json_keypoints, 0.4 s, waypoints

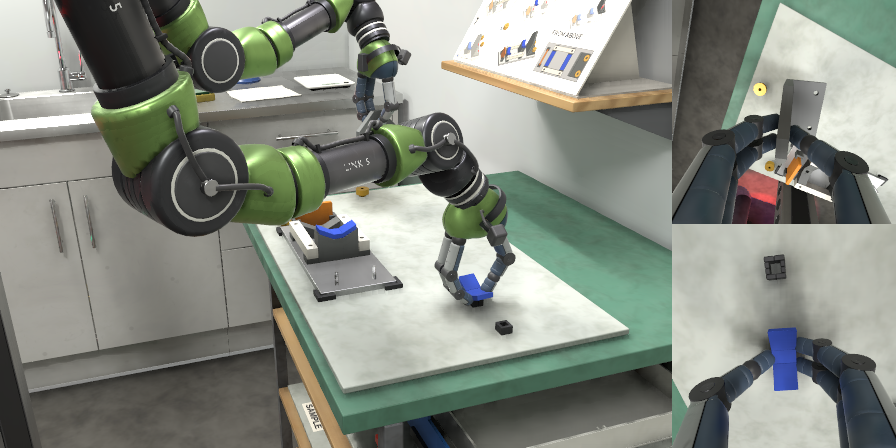R 576 -43 36, 5 0 -100, -100 1 -5, 18, tips 0 -18 144, 12 18 147, -12 17 147. L 587 396 182, -2 5 -100, 34 -94 -5, 4, tips 0 11 145, 12 -10 146, -12 -10 147. Base. Camera 149 -814 487, 26 89 -37, 96 -29 -3
{"right": {"points": [569.8, -43.1, 155.7, 595.1, -43.3, 36.8, 557.1, -43.1, 34.8], "thumb": [0.0, -17.6, 144.4], "index": [11.5, 17.9, 146.6], "middle": [-11.5, 17.1, 146.7]}, "left": {"points": [589.3, 390.4, 302.2, 591.4, 385.1, 181.8, 583.2, 407.6, 183.0], "thumb": [0.0, 10.7, 144.9], "index": [11.5, -10.5, 146.2], "middle": [-11.5, -10.4, 146.5]}, "base": [0.0, 0.0, 0.000]}

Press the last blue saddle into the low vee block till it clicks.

{"right": {"points": [571.1, -42.2, 175.0, 589.5, -42.3, 55.8, 565.2, -42.2, 54.5], "thumb": [0.0, 2.0, 135.6], "index": [11.5, 1.0, 139.6], "middle": [-11.5, -0.6, 140.1]}, "left": {"points": [588.1, 389.5, 302.7, 590.7, 386.9, 182.3, 584.0, 405.7, 183.4], "thumb": [0.0, -6.6, 136.7], "index": [11.5, 7.5, 137.2], "middle": [-11.5, 7.2, 138.5]}, "base": [0.0, 0.4, 0.000]}
